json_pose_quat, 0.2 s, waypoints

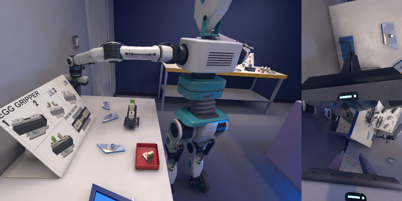R 373 -85 334, 1 68 -73, 0 73 68, 60. L 267 765 67, 9 7 -99, -24 -97 -9, 5. Base. Camera -708 623 517, 84 -32 -43, -32 -94 8
{"right": {"position": [0.373, -0.085, 0.334], "rotation": [0.005, 0.000, 0.930, 0.367], "gripper": 0.060}, "left": {"position": [0.267, 0.765, 0.067], "rotation": [0.040, -0.990, 0.125, -0.042], "gripper": 0.005}, "base": [0.000, 0.000, 0.000]}

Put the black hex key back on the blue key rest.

{"left": {"position": [0.268, 0.764, 0.064], "rotation": [0.041, -0.990, 0.126, -0.043], "gripper": 0.000}}
